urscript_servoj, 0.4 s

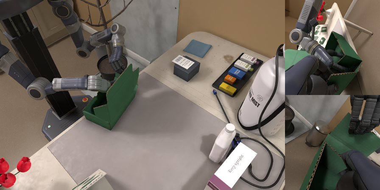R joints -22 45 -20 52 46 -76 -61, 471 155 768, 0 0 -100, -11 99 0, 47, tips 15 16 125, 21 78 126, 4 78 125, -13 78 121, -28 81 109. L joints 54 11 -21 109 58 -99 -98, 431 255 855, 52 -3 -85, -21 96 -16, 0, tips 14 -39 123, 19 -51 124, 3 -50 125, -12 -49 122, -28 -49 109. Torso joints 535. Base. Camera 1181 -284 1719, -47 44 -76, 73 68 -6
servoj([-0.3831, 0.7820, -0.3513, 0.9106, 0.8012, -1.3247, -1.0708]) # right
rq_move(130) # right
set_thumb([0.015, 0.016, 0.125]) # right
set_index([0.021, 0.078, 0.126]) # right
set_middle([0.004, 0.078, 0.125]) # right
set_ring([-0.013, 0.078, 0.121]) # right
set_little([-0.028, 0.081, 0.109]) # right
servoj([0.9463, 0.1904, -0.3712, 1.9044, 1.0199, -1.7295, -1.7070]) # left
rq_move(255) # left
set_thumb([0.014, -0.039, 0.123]) # left
set_index([0.019, -0.051, 0.124]) # left
set_middle([0.003, -0.050, 0.125]) # left
set_ring([-0.012, -0.049, 0.122]) # left
set_little([-0.028, -0.049, 0.109]) # left
set_torso([0.535])
set_base([0.000, 0.000, 0.0000])

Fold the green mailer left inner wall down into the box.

servoj([-0.3813, 0.8204, -0.3523, 0.8917, 0.8102, -1.3705, -1.0917]) # right
rq_move(134) # right
set_thumb([0.015, 0.016, 0.124]) # right
set_index([0.020, 0.075, 0.126]) # right
set_little([-0.028, 0.080, 0.109]) # right
servoj([0.9305, 0.1922, -0.3840, 1.9306, 0.9932, -1.7289, -1.6804]) # left
set_thumb([0.014, -0.071, 0.107]) # left
set_index([0.019, -0.034, 0.117]) # left
set_middle([0.005, -0.040, 0.119]) # left
set_ring([-0.011, -0.043, 0.119]) # left
set_little([-0.028, -0.050, 0.109]) # left
set_base([0.000, 0.000, 0.0001])
